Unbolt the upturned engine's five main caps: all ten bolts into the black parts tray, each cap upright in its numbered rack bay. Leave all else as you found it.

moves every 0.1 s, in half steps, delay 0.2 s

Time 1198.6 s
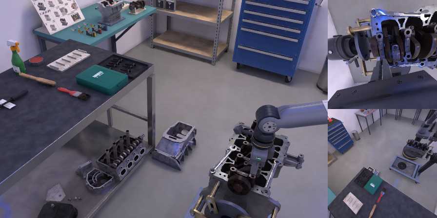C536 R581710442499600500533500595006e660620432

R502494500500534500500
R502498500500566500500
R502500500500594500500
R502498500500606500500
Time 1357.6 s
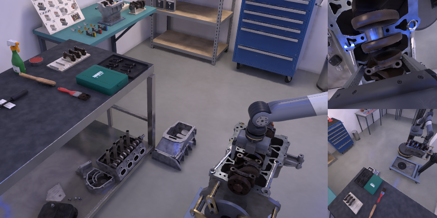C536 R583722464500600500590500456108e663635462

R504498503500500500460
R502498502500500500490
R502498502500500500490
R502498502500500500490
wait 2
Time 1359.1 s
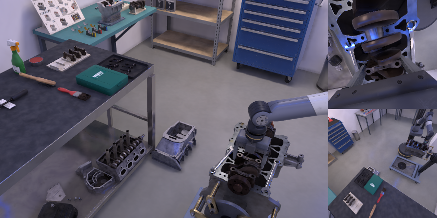C536 R583720464500600500590500456095e663635462

R502476502
R502482502
hold
hold
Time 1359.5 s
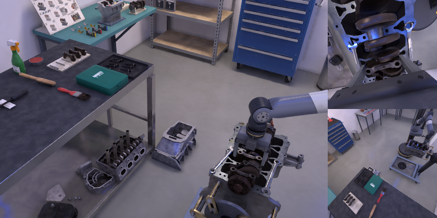C536 R583717464500600500590500456095e664634462

R504490501
R504482501
R502472500
R502466500
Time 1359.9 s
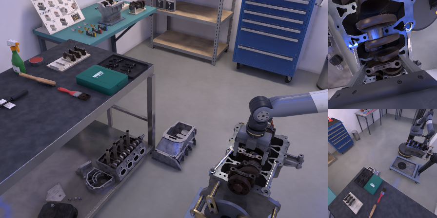C536 R583715464500600500590500456095e665633462

R502462500
R502462500
R502462500
R502462500
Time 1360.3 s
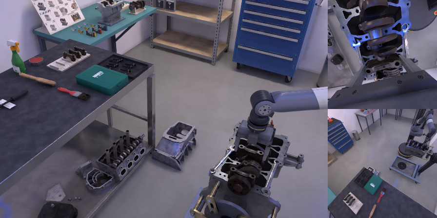C536 R583709464500600500590500456095e666632462

R502462500
R504462501
R504462503
R504464503
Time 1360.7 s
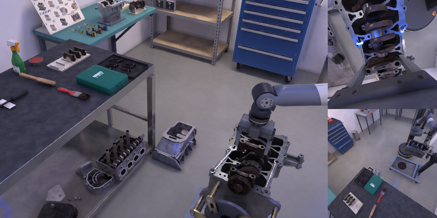C536 R583701464500600500590500456095e667631462

R502470502
R502476500
hold
hold
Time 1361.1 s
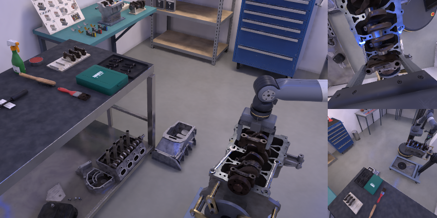C536 R583696464500600500590500456095e667630462

hold
B499497500
B497489502
B494477505
B491465507
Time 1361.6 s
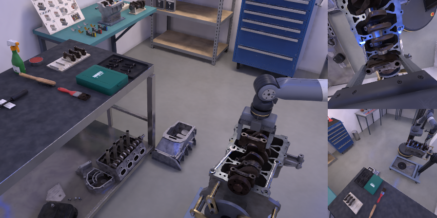C536 R583696464500600500590500456095e668630463

B489454508
R504494503 B487446510
B485442511
B484438512
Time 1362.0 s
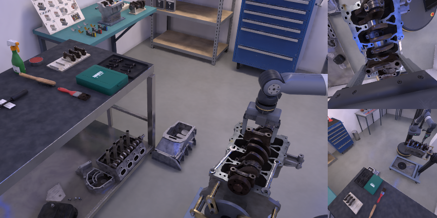C536 R592695476500600500591500458095e678630478

B485439512
B485439512
B486445510
B488452509
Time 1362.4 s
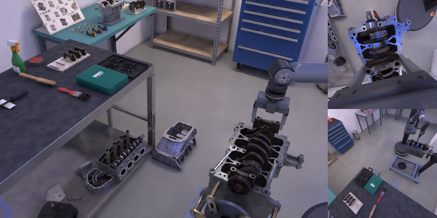C536 R606695496500600500592500461095e691630499

B491462507
B493472505
B496485503
B499492502
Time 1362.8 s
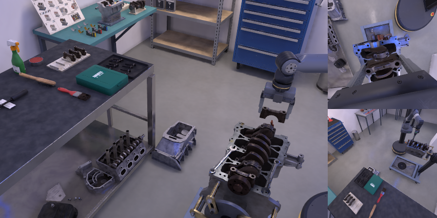C536 R614695508500600500593500463095e699630513

B501488502
B502474504
B502460507
B503450509
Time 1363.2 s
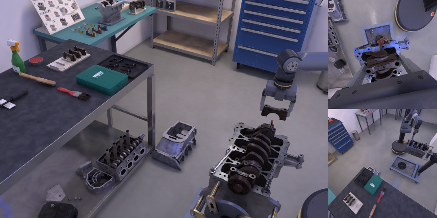C536 R615696511500600501593500464095e700631519

B504443511
B504441511
B504443511
B504449509
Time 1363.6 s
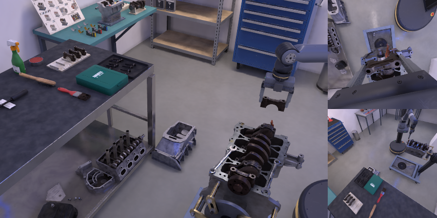C536 R618695529500600500594500467095e703630540

B503457508
B501471505
B501486503
B501495501
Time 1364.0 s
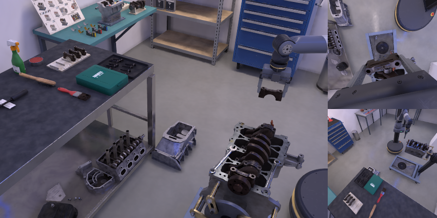C536 R621695546500600500595500469095e705630557

B502496501
B503493501
B505489502
B507485503
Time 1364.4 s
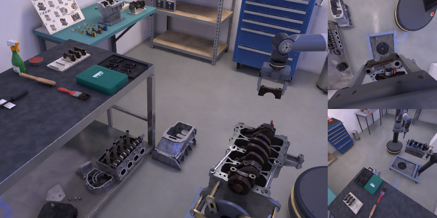C536 R621695548500600500595500470095e704630559

B508481504
B509477505
B511474506
B513471506
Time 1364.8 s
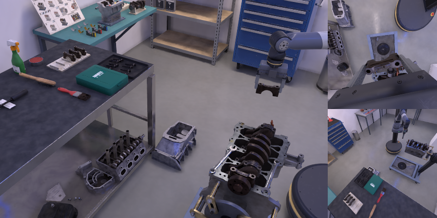C536 R619695554500600500596500470095e702630567

B515467507
B516464508
B518460508
B518458508
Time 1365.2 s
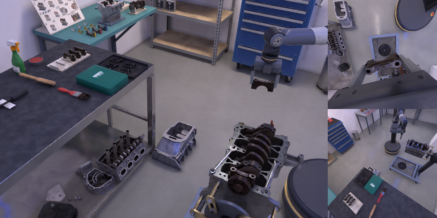C536 R615695564500600500596500472095e698630579

B520455510
B521452511
B522450510
B524446511
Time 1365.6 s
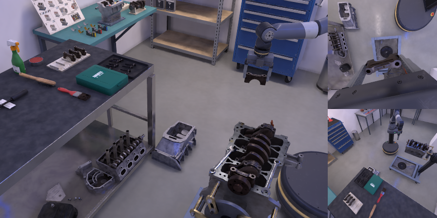C536 R609695579500600500597500475095e691630597

B525444512
B526442512
B526441512
B527439513
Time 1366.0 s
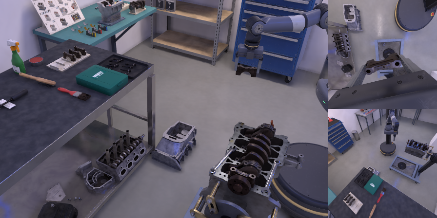C536 R601695598500600500598500478095e683630619

B528437514
B529436514
B529435514
B530433514
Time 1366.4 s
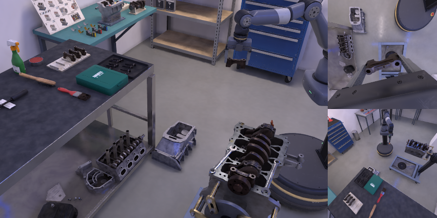C536 R592695619500600500598500482095e672630643

B530432514
B531430514
B531430515
B531431515
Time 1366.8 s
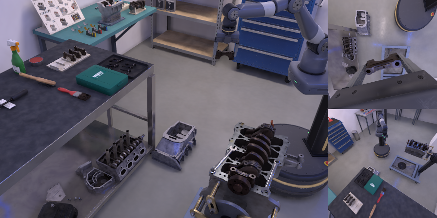C536 R580695641500600500599500486095e659630670

B531431514
B531431514
B531430515
B531430515
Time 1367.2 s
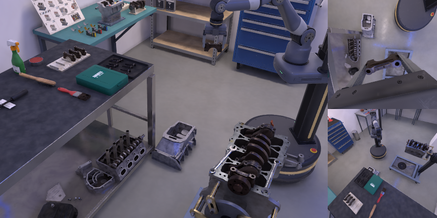C536 R568695664500600500600500491095e645630695

B531431515
B530433514
B530433514
B529435514
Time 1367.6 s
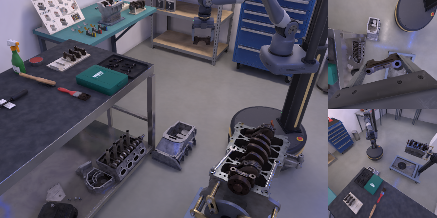C536 R554695685500600500600500495095e630630721

B528437513
B527438513
B527440513
B526441513
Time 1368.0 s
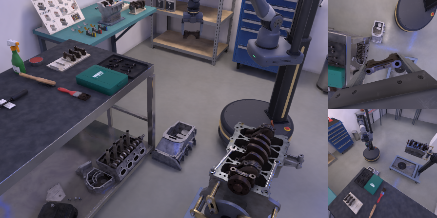C536 R540695705500600500600500499095e615630743

B525443512
B524446511
B523448511
B522451510
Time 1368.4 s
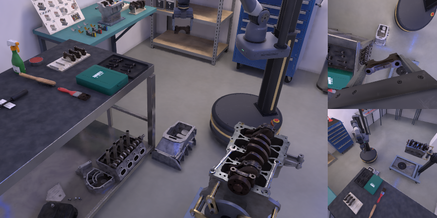C536 R527695723500600500600500503095e601630763

B521454510
B519457509
B517460508
B516463508
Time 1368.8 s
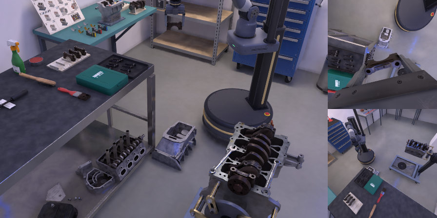C536 R515695738500600500600500507095e589630778

B515466507
B514469506
B512472506
B510476505
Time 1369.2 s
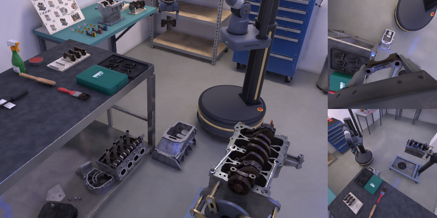C536 R507695747500600500600500508095e580630790

B508480504
B507484504
B506487503
B504491502
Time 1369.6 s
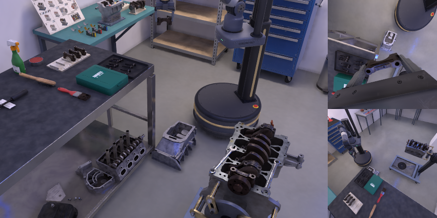C536 R502695753500600500600500510095e574630797

B502495501
B502497500
B504495501
B510488503
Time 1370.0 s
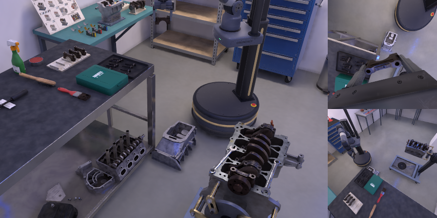C536 R500695755500600500599500510095e572630799

B516480505
B523472506
B528465508
B532460509
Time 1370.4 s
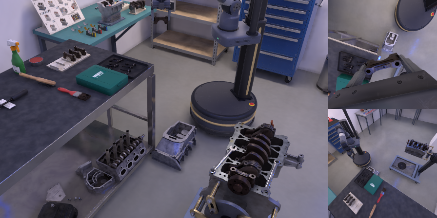C536 R494695758500600500599500511095e564630804

B536456510
B540451511
B542448512
B543448512
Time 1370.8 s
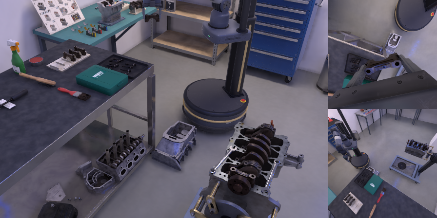C536 R477695767500600500599500514095e545630815

B544446512
B542448511
B541449511
B539452511
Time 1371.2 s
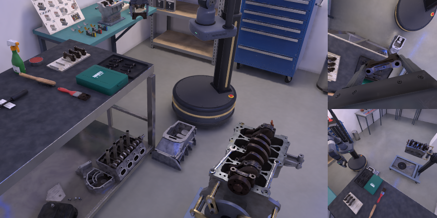C536 R453695779500600500598500518095e522630828

B535456510
B530463508
B525469507
B519476506
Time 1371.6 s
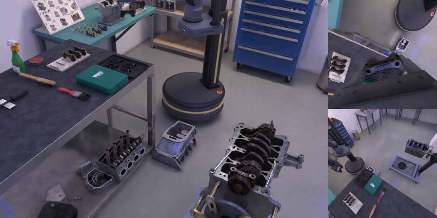C536 R434695788500600500598500521095e502630839

B514483504
B508491502
hold
hold
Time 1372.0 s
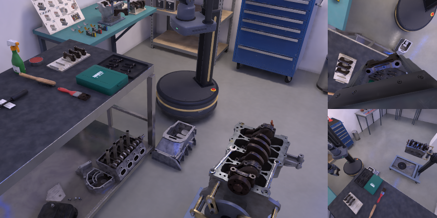C536 R427695791500600500597500522095e494630843

hold
hold
hold
hold
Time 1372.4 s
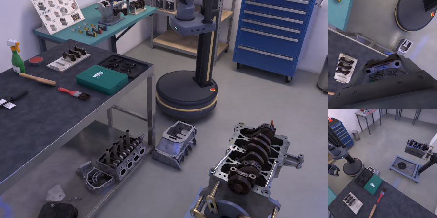C536 R427695791500600500597500522095e494630842

hold
B503499501
B512495502
B525490504
B537486506
